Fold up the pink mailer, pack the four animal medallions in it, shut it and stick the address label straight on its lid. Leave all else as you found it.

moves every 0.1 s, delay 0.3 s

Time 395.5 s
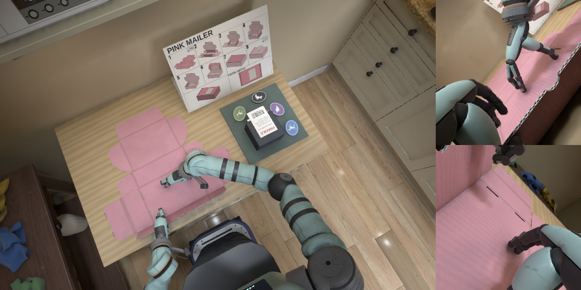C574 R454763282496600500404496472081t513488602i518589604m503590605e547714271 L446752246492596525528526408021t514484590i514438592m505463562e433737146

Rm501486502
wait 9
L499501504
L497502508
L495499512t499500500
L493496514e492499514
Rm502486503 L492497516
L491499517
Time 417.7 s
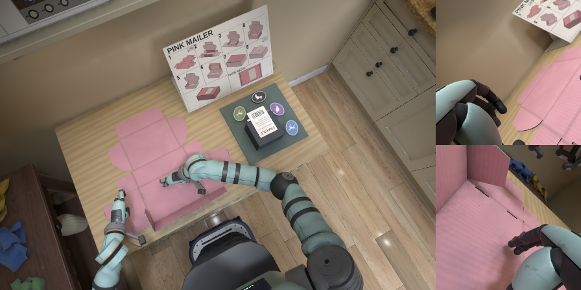C574 R454761281498600500401498488081t513490603i518589604m503589606e549715271 L415736262494592540515540410025t513488591i513436592m505463562e405722153

R499499495500511500500 L497500497502508500500t501496499i501506499m500500499
R499499495500512500500 L497500497502509499500t500504501i499496502m500500501
R499499496500512500500 L497500497501509499500
R499500496500512500500 L496500497501509500500
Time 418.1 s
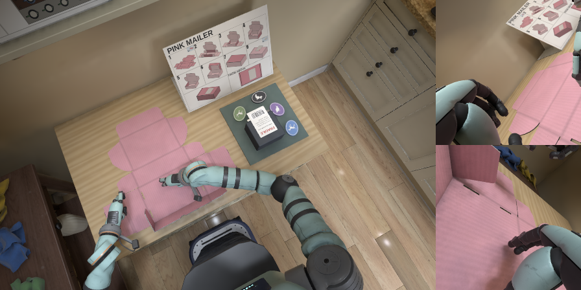C574 R453761279498600500400498505081t513489603i518589604m503590606e550717269 L413737261499591542504542409015t513480589i514442590m505463561e400716150

R499500496500512500500 L495501498502509500500
R499499496500512499500 L496502497502509500500
R498499495500512499500 L497501497502510500500
R499499496500512500500 L498501497501510499500
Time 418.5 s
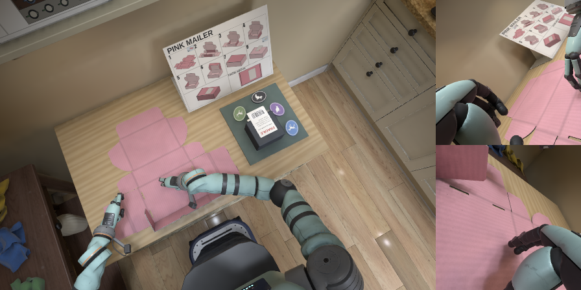C574 R452761278498600500403498523081t513489603i518589604m503590606e549721265 L411738260505590544493544410020t513483590i514438592m505463562e393707148

R499498497500510500500 L498501498501509499500
R500498497500509500500 L499501500501507500500e481448525
R500498497500509500500e496500499 L497501499501506501500e485443532
R500499496501510500500e495497502 L495500496501507500500
